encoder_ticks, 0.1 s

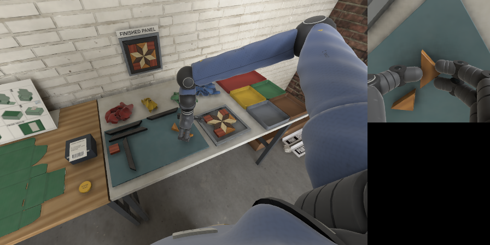R joints 95 43 -114 119 -70 -7 19, 630 -211 837, 0 0 -100, -82 58 0, 18, tips 0 -21 159, 15 19 160, -15 19 160. Torso joints 718. Camera 132 -31 1531, 63 -21 -75, -31 -95 0
3129,2532,751,3398,1249,1973,2269,18,0,-21,159,15,19,160,-15,19,160,718

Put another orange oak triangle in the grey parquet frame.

3139,2534,758,3404,1240,1984,2274,3,0,-9,152,15,9,155,-15,9,155,718
